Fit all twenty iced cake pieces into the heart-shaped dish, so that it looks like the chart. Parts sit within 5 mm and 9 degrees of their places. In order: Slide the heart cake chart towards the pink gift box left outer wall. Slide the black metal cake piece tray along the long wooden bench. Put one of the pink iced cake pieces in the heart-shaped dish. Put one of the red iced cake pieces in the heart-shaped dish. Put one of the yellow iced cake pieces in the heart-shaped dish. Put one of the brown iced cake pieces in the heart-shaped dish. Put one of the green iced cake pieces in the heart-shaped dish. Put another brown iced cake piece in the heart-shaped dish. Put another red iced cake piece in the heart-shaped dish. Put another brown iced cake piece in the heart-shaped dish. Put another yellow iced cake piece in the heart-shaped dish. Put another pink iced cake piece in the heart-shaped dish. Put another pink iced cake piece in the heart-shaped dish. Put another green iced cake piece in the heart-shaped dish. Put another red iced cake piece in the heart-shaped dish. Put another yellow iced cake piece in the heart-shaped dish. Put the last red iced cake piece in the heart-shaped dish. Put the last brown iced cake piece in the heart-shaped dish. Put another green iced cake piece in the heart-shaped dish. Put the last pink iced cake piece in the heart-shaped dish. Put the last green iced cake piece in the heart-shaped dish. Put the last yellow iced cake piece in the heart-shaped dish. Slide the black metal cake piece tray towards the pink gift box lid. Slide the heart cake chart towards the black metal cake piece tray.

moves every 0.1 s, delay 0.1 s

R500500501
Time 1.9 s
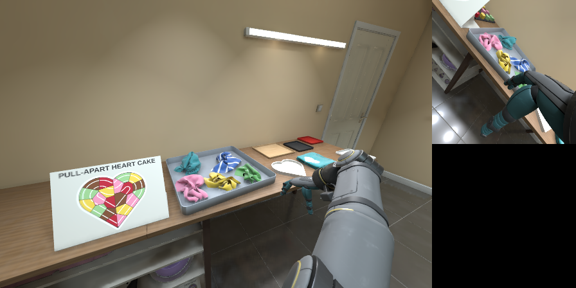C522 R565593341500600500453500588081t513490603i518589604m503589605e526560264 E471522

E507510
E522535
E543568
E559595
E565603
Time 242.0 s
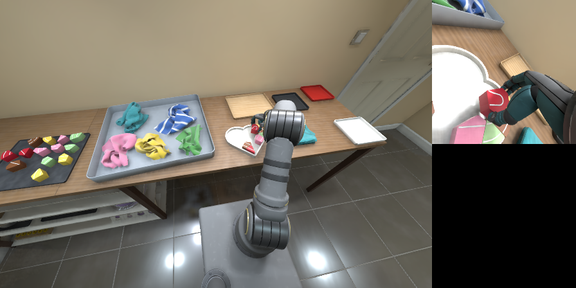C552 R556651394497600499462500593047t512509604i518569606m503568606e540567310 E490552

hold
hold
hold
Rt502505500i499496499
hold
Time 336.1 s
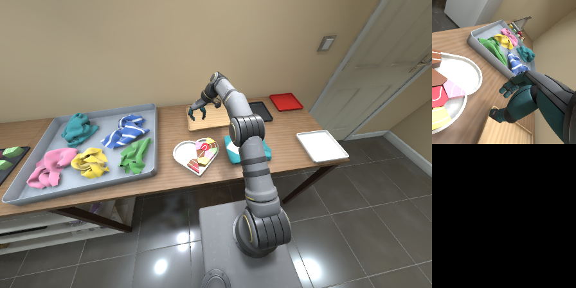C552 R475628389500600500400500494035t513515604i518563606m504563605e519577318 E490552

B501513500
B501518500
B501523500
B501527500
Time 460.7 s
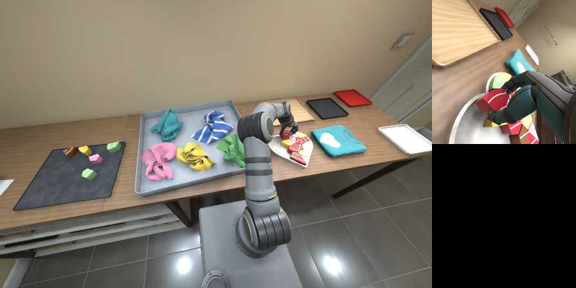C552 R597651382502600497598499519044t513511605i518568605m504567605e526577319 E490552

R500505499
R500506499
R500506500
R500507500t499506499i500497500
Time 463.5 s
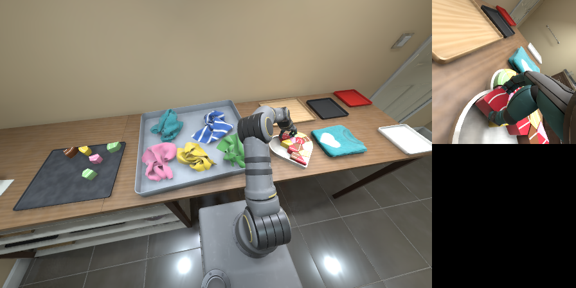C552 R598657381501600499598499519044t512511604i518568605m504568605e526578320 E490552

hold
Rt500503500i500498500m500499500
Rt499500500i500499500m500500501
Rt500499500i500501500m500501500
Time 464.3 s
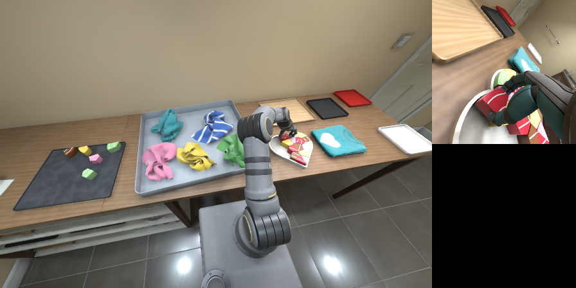C552 R598657381501600499598499519048t513508604i518569605m504569605e526578320 E490552

Ri500503500m500503500
Rm500503500
Ri500502500
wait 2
R500495500
R500488500m500500501
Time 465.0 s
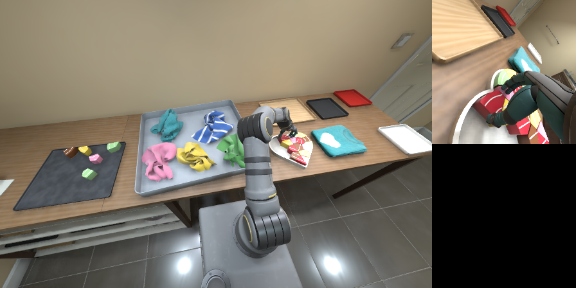C552 R598657381501600499598499519055t513506604i518573605m504573605e526578320 E490552

R496475500500498500500i500499500m500499501
R489466500500495500500
R474465500500489500500m500499500
R458470501500484500500t500501500
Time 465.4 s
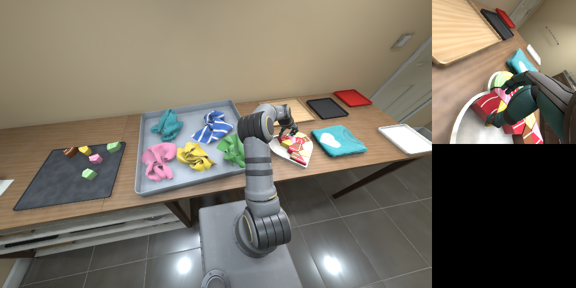C552 R597652381501600499598499521054t513506604i518573605m504573606e525575317 E490552

R446477501500479500500
R440481502500477500500
R438483501500476501500
R438484502500475501500
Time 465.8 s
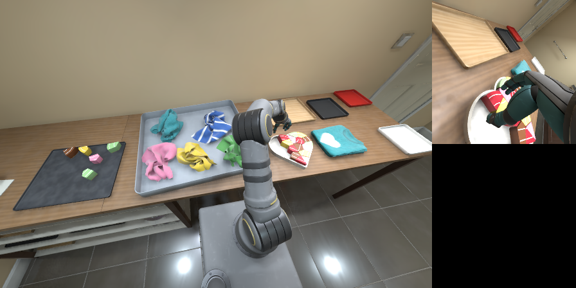C552 R583643382501600500592499539053t513507604i518572605m504572605e519566309 E490552

R438485501500475501500
R438485501499475501500
R437484501499475501500
R437484500500476501500t500499500
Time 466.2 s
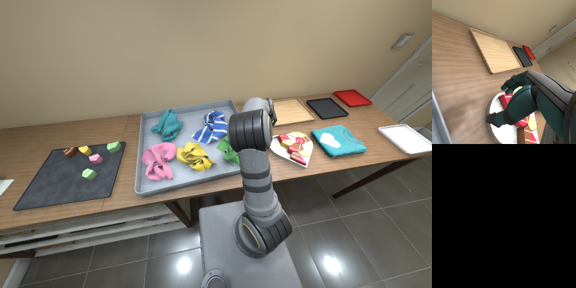C552 R564638383501600501579499562053t513507604i518572605m504572605e515559299 E490552

R437484500500476501500
R437484500500476501500
R437484501500475501500
R438485501500475500500
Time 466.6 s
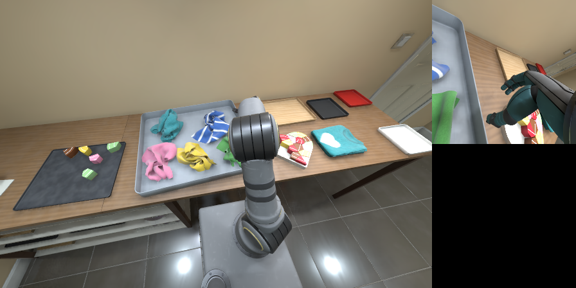C552 R544634383500600501561499580054t513506604i518572605m504572605e515554291 E490552

R438487502500475500500
R439490502500475500500
R438493502499475501500
R439496501499476501500
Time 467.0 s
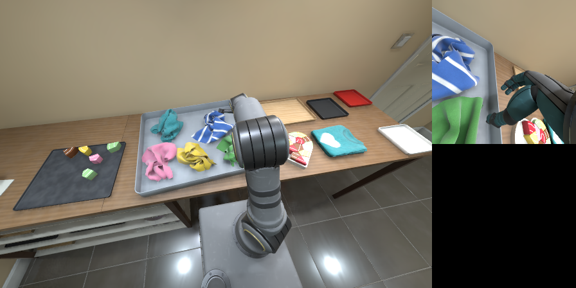C552 R525629384500600501537499593054t513506604i518572605m504572605e516552286 E490552

R439498501500476501500
R438500501500476500500
R438500501500475500500
R437499501500475500500i500501500m500501500
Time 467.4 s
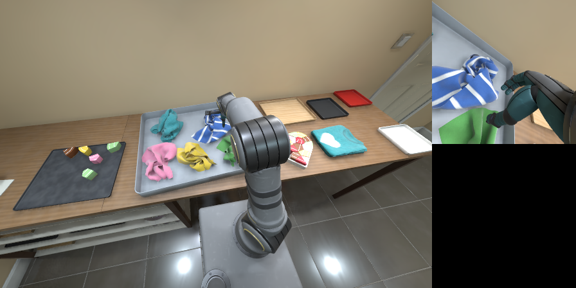C552 R506629384500600500513500599054t513506604i518572605m504572605e515552286 E490552

R437499501500475501500
R438498501500475501500
R438499501500475501500
R439499501500475501500
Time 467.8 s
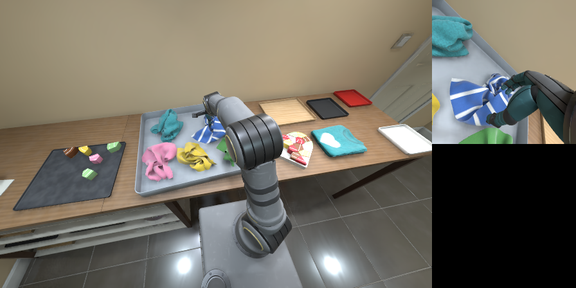C552 R487628385500600500486500599055t513506604i518573605m504573605e514553289 E490552

R438500501500475501500
R440500501500476501500
R443501501500478501500
R449500501500480501500
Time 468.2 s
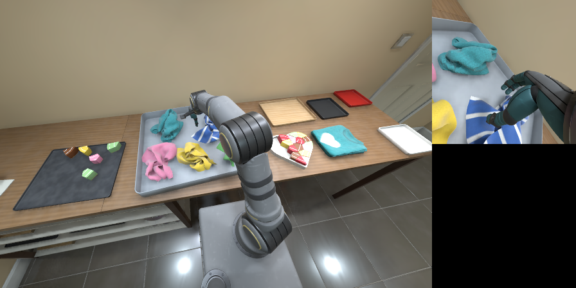C552 R468628385500600500461500592055t513506604i518573605m504573605e511557294 E490552

R460500501500484501500
R472500501500488500500
hold
hold
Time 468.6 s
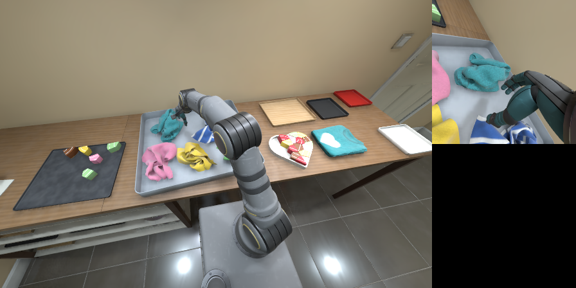C552 R454629385500600500444500583055t513506604i518573605m504573605e508562300 E490552

hold
R500499501
hold
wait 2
B500503500
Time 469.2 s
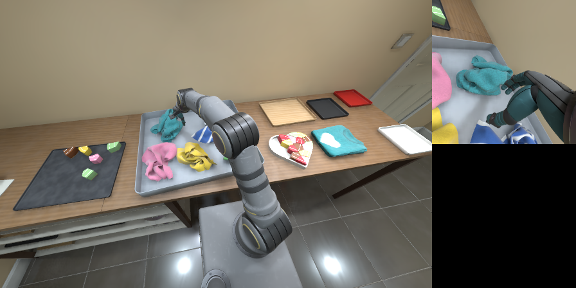C552 R452629386500600500442500581055t513506604i518573605m504573605e508562301 E490552

B500510500
B500518500
B500525500
B500532500
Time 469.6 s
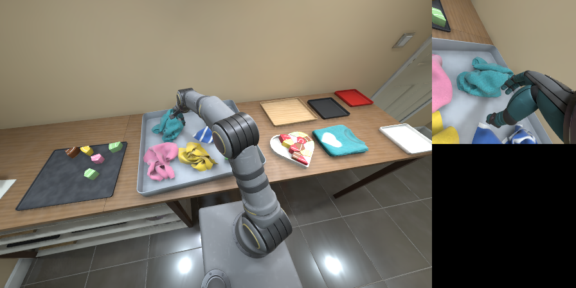C552 R452629386500600500442500581055t513506604i518573605m504573605e507563301 E490552

B500539500
B500546501
B500552501
B500558500
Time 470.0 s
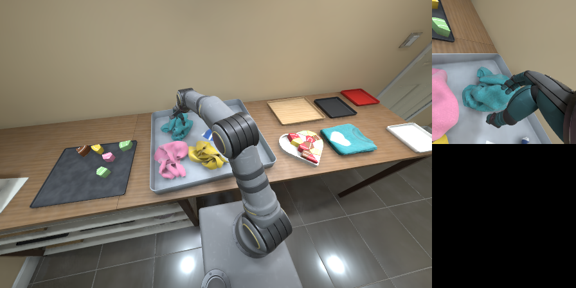C552 R452629386500600500442500581055t513506604i518573605m504573605e507562301 E490552

B500563500
B500567501
B500570501
B500573500
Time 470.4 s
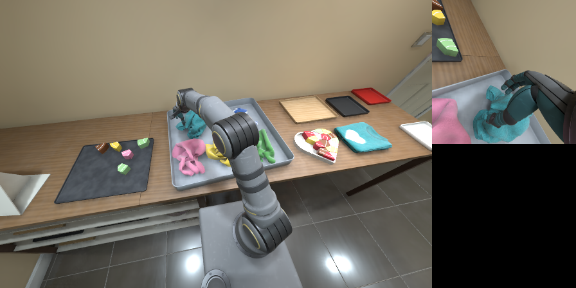C552 R452629386500600500442500581055t513506604i518573605m504573605e508562301 E490552

B500575500
B500577501
B500577501
B500577501
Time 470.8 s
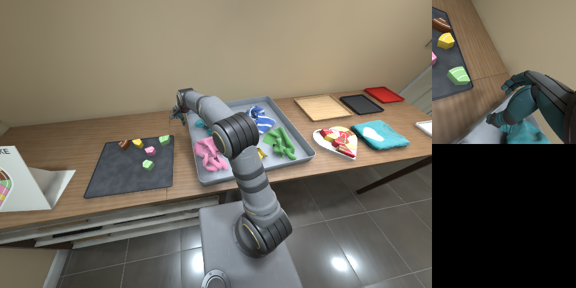C552 R452629386500600500442500581055t513506604i518573605m504573605e508562301 E490552

B500576500
B500575500
B500573500
B500570501
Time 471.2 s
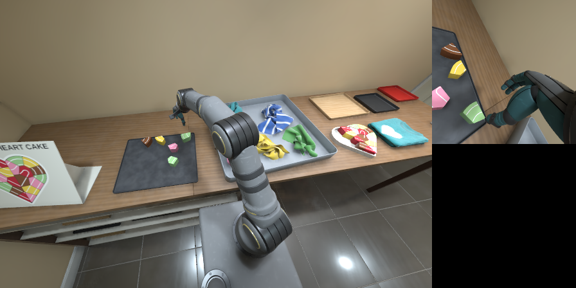C552 R452629386500600500442500581055t513506604i518573605m504573605e508562301 E490552

B500565501
B500560501
R502499500 B500555500
B500550500
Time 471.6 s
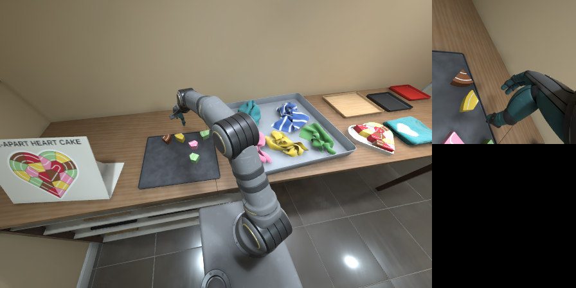C552 R452629386500600500442500581055t513506604i518573605m504573605e508562301 E490552

B500544500
B500538500
B500531500
B500523500
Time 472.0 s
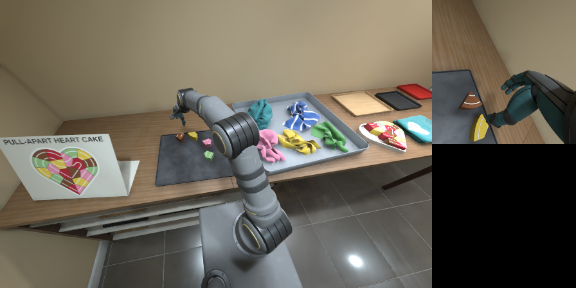C552 R452629386500600500442500581055t513506604i518573605m504573605e508562301 E490552

B500515501
B500507500
hold
hold
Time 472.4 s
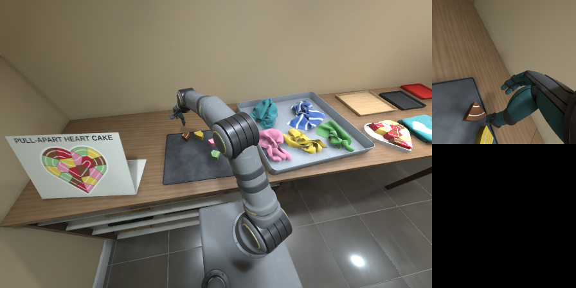C552 R453629386500600500442500581055t513506604i518573605m504573605e508562301 E490552

hold
hold
R501503501
R502509501
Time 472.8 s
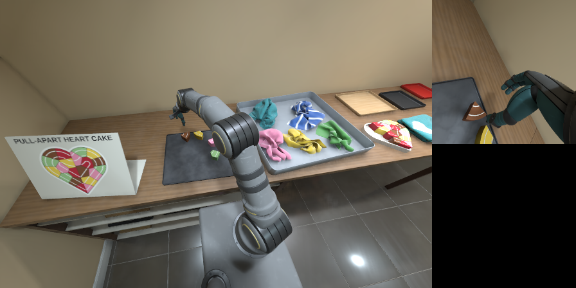C552 R452629386500600500442500581055t513506604i518573605m504573605e508562301 E490552

R502519503
R503529503500501501500
R503539504
R503546504
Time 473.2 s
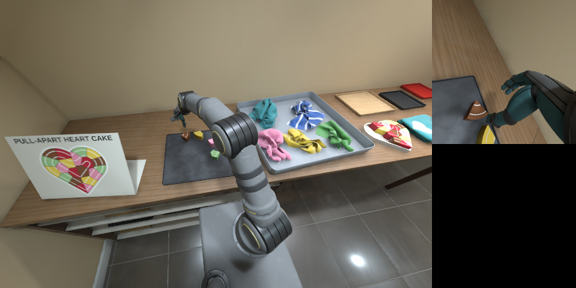C552 R452633386500600500442500581055t513506604i518573605m504573605e507564302 E490552

R503547503
R502544502
R502535501
R501524500
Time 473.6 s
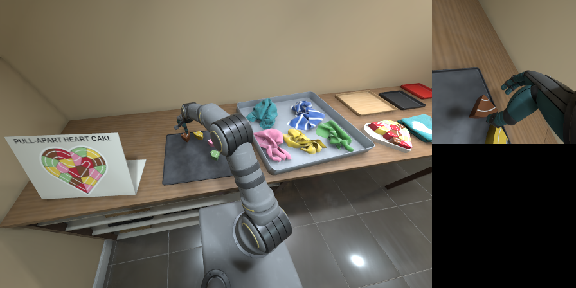C552 R453647387500600500443500582055t513506604i518573605m504573605e506568306 E490552

R501513500
hold
R501502500
hold
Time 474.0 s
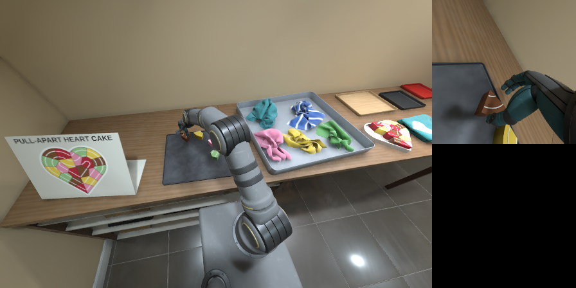C552 R453653387500600500443500582055t513506604i518573605m504573605e506570308 E490552

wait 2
R501500500
R501502500
R501505501
R501509501
